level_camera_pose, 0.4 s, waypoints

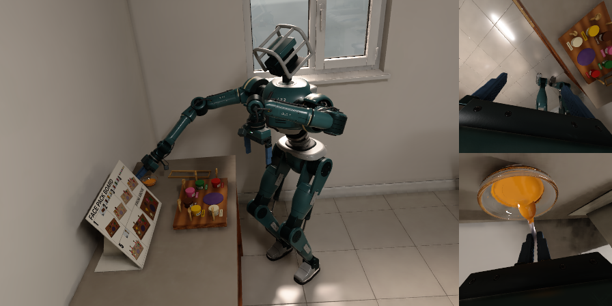R -566 946 1564, -71 57 -40, 49 0 -87, 8. L 52 666 1195, 0 100 0, -59 0 81, 110. Base. Camera 1017, -4 47 88, 100 9 0
R358736641429557460549500413008 L513667549500600500441500581110 B500500500

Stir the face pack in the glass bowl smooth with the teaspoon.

R366737642429557460549500413000 L513666549
